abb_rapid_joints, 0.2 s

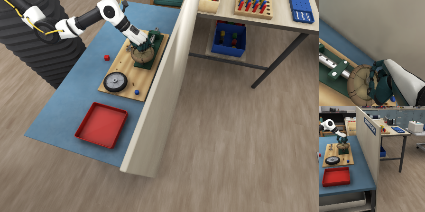R joints 24 24 84 4 -75 30, 544 -446 110, 0 0 -100, 84 -54 0, 0, tips 17 35 106, 24 57 108, 7 43 66, -10 41 59, -22 41 53. Torso joints 380. Base. Camera 465 -1047 647, 12 44 -89, 96 -29 -2
MoveAbsJ [23.7,23.9,84.2,4.4,-75.0,29.9], vmax, fine, tool0;
g_MoveTo 0.2;
Set_thumb [16.6,35.1,105.9];
Set_index [24.3,57.2,108.2];
Set_middle [6.8,43.2,65.6];
Set_ring [-10.0,40.5,58.5];
Set_little [-21.5,40.6,52.9];
Set_torso [380.4];
Set_base [0.0,0.0,0.0];

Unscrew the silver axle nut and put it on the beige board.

MoveAbsJ [22.8,31.4,84.6,28.0,-70.2,3.4], vmax, fine, tool0;
g_MoveTo 0.0;
Set_thumb [19.4,47.5,98.8];
Set_index [21.0,45.3,100.6];
Set_middle [6.8,43.2,63.3];
Set_ring [-10.1,40.9,58.0];
Set_little [-21.2,40.7,51.4];
Set_base [0.1,0.1,0.0];
